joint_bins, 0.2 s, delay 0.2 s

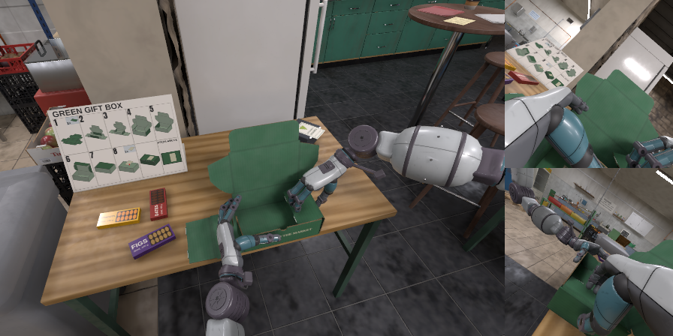R joints 78 42 -75 82 116 -56 -73, 705 -102 854, -1 23 -97, -4 97 23, 56, tips 21 20 153, 29 96 155, 5 95 156. L joints 17 15 -15 98 134 -4 -47, 708 78 858, 56 -82 -12, -81 -52 -27, 119, tips 31 38 141, 30 -129 154, 8 -133 154. Torso joints 508. Base. Camera 243 205 1505, 71 -20 -68, -28 -96 -1

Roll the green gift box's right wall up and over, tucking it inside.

128 128 128 128 128 128 127 119 128 128 128 128 128 128 128 128 128 128 127 129 128 127 128 127 255 133 128 129 128 128 128 126 129 127 128 128 128 128
